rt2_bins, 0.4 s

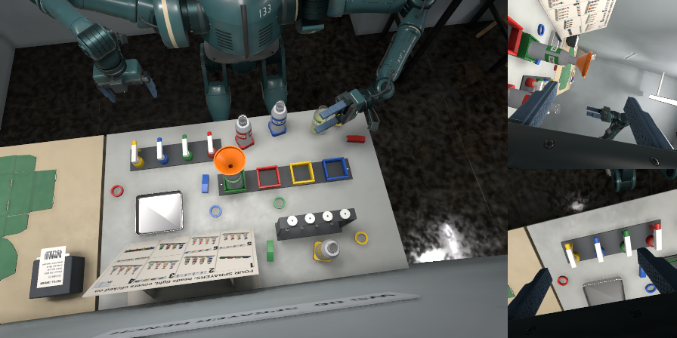R 287 -346 287, 0 0 -100, 0 100 0, 110. L 426 191 243, 37 -93 -5, 5 -4 100, 86. Base. Camera 826 -50 1021, -34 3 -94, 13 99 -1

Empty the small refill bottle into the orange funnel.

0 128 128 128 128 128 128 0 119 147 123 151 81 127 56 128 128 128
